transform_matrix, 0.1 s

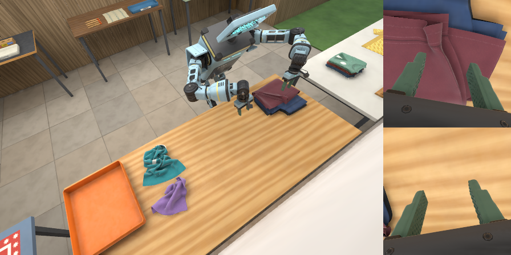R 568 -213 953, 10 15 -98, 0 -99 -15, 55. L 575 168 952, 10 -15 -98, -3 -99 15, 55. Base. Camera 1060 -837 1874, -52 24 -82, 52 85 -8
right matrix: 0.995 -0.001 0.105 0.568 -0.017 -0.988 0.152 -0.213 0.103 -0.153 -0.983 0.953; gripper: 0.055
left matrix: 0.995 -0.031 0.097 0.575 -0.016 -0.988 -0.152 0.168 0.100 0.149 -0.984 0.952; gripper: 0.055
base: 0.000 0.000 0.000

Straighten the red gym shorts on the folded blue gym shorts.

right matrix: 0.995 -0.001 0.103 0.570 -0.017 -0.988 0.151 -0.213 0.102 -0.152 -0.983 0.952
left matrix: 0.995 -0.031 0.095 0.576 -0.016 -0.988 -0.152 0.169 0.099 0.150 -0.984 0.952
base: 0.025 -0.006 0.000
